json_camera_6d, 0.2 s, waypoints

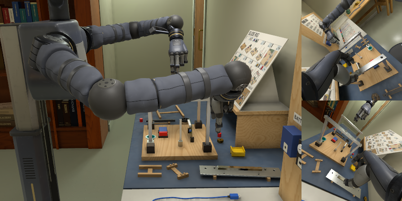R 199 64 897, 3 89 46, 1 -46 89, 41, tips 15 8 125, 15 86 126, 6 43 74, -10 40 66, -22 39 59. L 101 -124 1242, 5 96 28, 1 -28 96, 37, tips 15 -21 125, 24 -73 125, 6 -73 125, -10 -40 66, -22 -39 59. Base. Camera 1362, -2 -95 -30
{"right": {"position": [0.199, 0.064, 0.897], "rotation": [-1.000, 0.017, 0.025, 0.014, -0.462, 0.887], "gripper": 0.041, "thumb": [0.015, 0.008, 0.125], "index": [0.015, 0.086, 0.126], "middle": [0.006, 0.043, 0.074], "ring": [-0.010, 0.040, 0.066], "little": [-0.022, 0.039, 0.059]}, "left": {"position": [0.101, -0.124, 1.242], "rotation": [-0.998, 0.048, 0.028, 0.013, -0.281, 0.960], "gripper": 0.037, "thumb": [0.015, -0.021, 0.125], "index": [0.024, -0.073, 0.125], "middle": [0.006, -0.073, 0.125], "ring": [-0.010, -0.040, 0.066], "little": [-0.022, -0.039, 0.059]}, "base": [0.000, 0.000, 0.000]}

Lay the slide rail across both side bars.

{"right": {"position": [0.199, 0.065, 0.897], "rotation": [-1.000, 0.017, 0.025, 0.014, -0.462, 0.887], "gripper": 0.041, "thumb": [0.015, 0.009, 0.125], "index": [0.015, 0.086, 0.126], "middle": [0.006, 0.043, 0.074], "ring": [-0.010, 0.040, 0.066], "little": [-0.021, 0.039, 0.058]}, "left": {"position": [0.101, -0.147, 1.234], "rotation": [-0.998, 0.041, 0.039, 0.025, -0.284, 0.958], "gripper": 0.036, "thumb": [0.015, -0.022, 0.125], "index": [0.024, -0.072, 0.125], "middle": [0.006, -0.073, 0.126], "ring": [-0.010, -0.040, 0.066], "little": [-0.021, -0.039, 0.059]}, "base": [0.000, 0.000, -0.001]}
